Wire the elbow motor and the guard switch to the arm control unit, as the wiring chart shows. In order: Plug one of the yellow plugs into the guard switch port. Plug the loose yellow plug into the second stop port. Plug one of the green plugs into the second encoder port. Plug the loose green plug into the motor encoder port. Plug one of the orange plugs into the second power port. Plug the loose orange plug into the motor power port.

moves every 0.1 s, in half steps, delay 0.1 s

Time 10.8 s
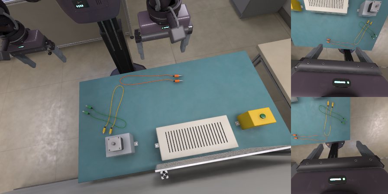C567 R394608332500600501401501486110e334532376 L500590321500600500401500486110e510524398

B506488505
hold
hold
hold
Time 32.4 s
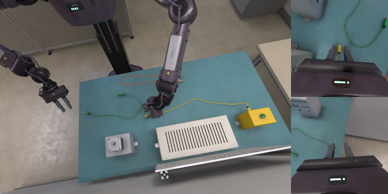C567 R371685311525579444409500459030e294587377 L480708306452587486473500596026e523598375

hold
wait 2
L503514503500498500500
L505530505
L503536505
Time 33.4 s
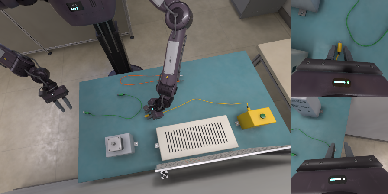C567 R370685310525579444409500459030e294587377 L480717306452587486472499596026e520604374

hold
L502498502500500500493
L502498502500500500493
L500498502500500500494
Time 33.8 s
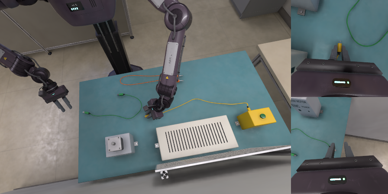C567 R370685310525579444409500459030e294587377 L480717306452587486472500596013e519604374

hold
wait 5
L502468502
L509436504500494500500
L546428504500474500500
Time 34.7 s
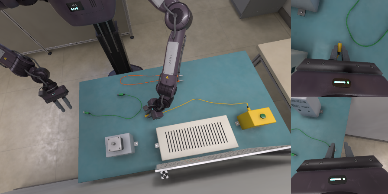C567 R370685310525579444409500459030e294587377 L480715306452587486472499596013e521602374

L589438507500454500500e562460561
L617462509500440500500
L629486510500432500500
L633498511500428502500
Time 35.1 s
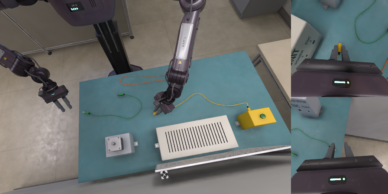C567 R370685311525579444409500459030e294587378 L497702307459587472443500582013e534594387

L635498509498428500500
L635496511498430498500e521498544
L633496511500430500500
L634502505500430500500
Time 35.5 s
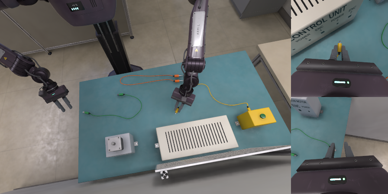C567 R371685311525579444409500459030e294587377 L528702309480587454408500540013e542595402

L631508498500434498500
L602516484500450498500
L566522471498468500500
L535518473498482500500
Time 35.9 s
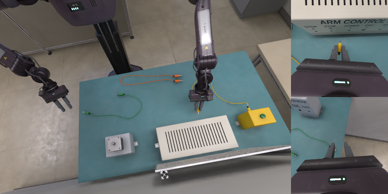C567 R371685311525579444409500459030e294587377 L553703309501587450400500497013e542598402

L516508485500492498500
L503502495500496498500
hold
hold
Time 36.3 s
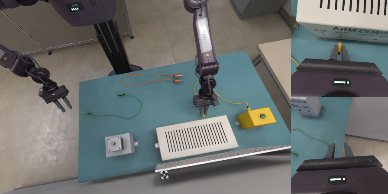C567 R371685310525579444409500459030e294587378 L561707304508587451401500484013e539601397

hold
hold
hold
hold
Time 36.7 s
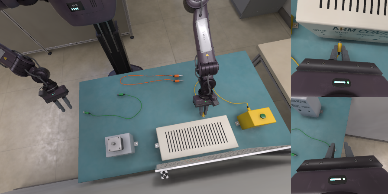C567 R371685310525579444409500459030e294587377 L561707304508587451401500484013e539601397

L499496504
hold
L500496498
L500496492
L499498487502502500500
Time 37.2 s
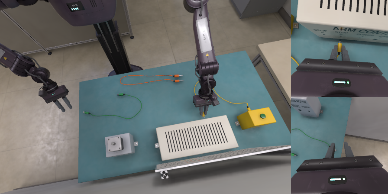C567 R371685311525579444409500459030e294587378 L561707304508587451401500484013e539601397

L501498486
L499498487
L500498492
L499496494
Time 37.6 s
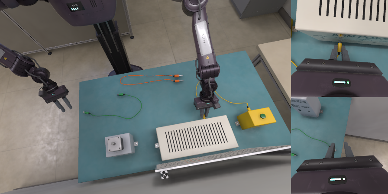C567 R371685310525579444409500459030e294587377 L561707300507587451401500485013e536602394

L501496496
L501498494
hold
hold
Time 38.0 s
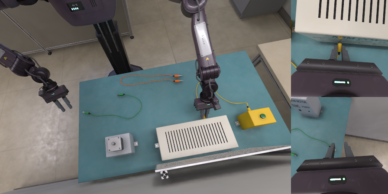C567 R371685311525579444409500459030e294587377 L561707299507587452401500485013e536603392

L500496490498498500500
L500494482496498499500
L499494477e486504479
L500494473e483502476
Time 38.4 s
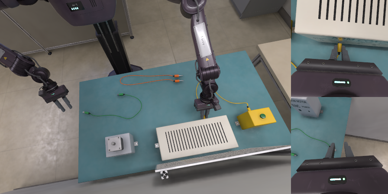C567 R371685311525579444409500459030e294587377 L561707299508587452401500484013e535603392

L500494473494500499500
hold
hold
L500496498496500499500
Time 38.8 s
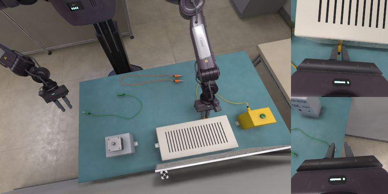C567 R371685311525579444409500459030e295587377 L561707298508588453401500484013e533603389

L500498508500500500500
L500498510
hold
hold
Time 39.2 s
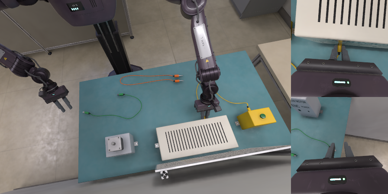C567 R371685310525579444409500460030e294587377 L561707298508588453401500484013e535602390

L499498506500500500514
hold
L499498504
hold
